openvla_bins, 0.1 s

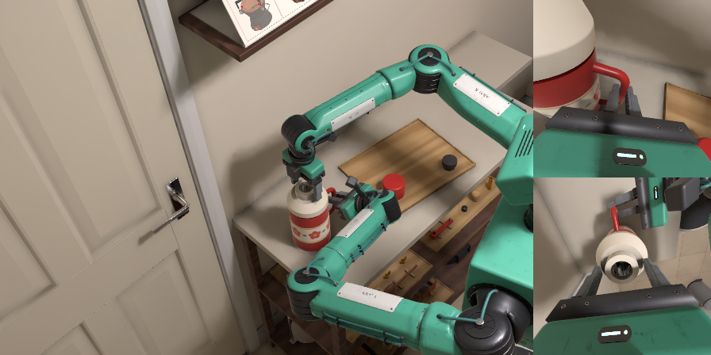R 105 27 1815, 12 65 75, 66 51 -55, 78. L 191 57 1954, -58 -10 81, 68 -60 41, 12. Base. Camera 1619, -12 -65 -75

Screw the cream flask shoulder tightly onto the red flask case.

128 128 128 123 100 95 181 128 128 128 128 128 128 17 128 128 128
